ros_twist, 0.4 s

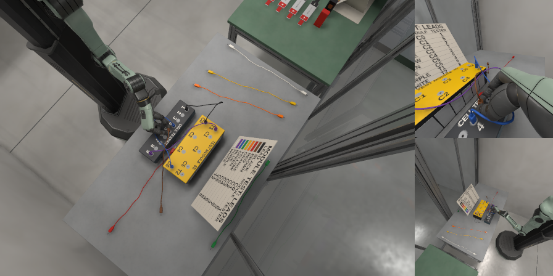R 504 -266 94, 64 0 -77, 0 -100 0, 1, tips 18 42 148, 21 69 151, 8 55 75, -14 52 67. Base. Camera 781 -509 1289, -6 21 -98, 96 29 0

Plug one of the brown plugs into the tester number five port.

twist: {linear: {x: 0.000, y: 0.003, z: -0.009}, angular: {x: 0.00, y: 0.00, z: 0.00}}
gripper: {position: 0.000}
thumb: {thumb_x: 0.002, thumb_y: 0.013, thumb_z: -0.005}
index: {index_x: 0.003, index_y: -0.015, index_z: -0.005}
middle: {middle_x: 0.000, middle_y: 0.000, middle_z: 0.000}
ring: {ring_x: 0.000, ring_y: 0.000, ring_z: 0.000}
cmd_vel: {linear: {x: 0.000, y: 0.000}, angular: {z: 0.000}}
